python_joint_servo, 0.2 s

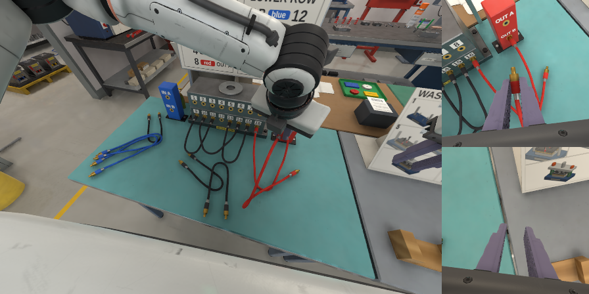R joints 82 83 -72 113 79 -90 56, 440 -445 1029, 26 -13 -96, -44 -90 0, 30. L joints 119 5 -107 103 86 -59 73, 457 -106 1062, 43 -25 -86, -50 -87 0, 15. Torso joints 402. Base. Head 10 52. Camera 144 13 1364, 61 11 -79, 17 -98 0
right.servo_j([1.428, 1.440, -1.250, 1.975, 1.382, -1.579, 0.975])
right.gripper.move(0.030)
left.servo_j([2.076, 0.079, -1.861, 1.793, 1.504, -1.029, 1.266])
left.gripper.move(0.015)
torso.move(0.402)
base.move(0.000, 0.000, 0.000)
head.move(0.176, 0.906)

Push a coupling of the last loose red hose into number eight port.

right.servo_j([1.426, 1.440, -1.251, 1.975, 1.381, -1.578, 0.975])
left.servo_j([2.049, 0.062, -1.911, 1.733, 1.503, -1.039, 1.312])
left.gripper.move(0.000)
head.move(0.175, 0.905)
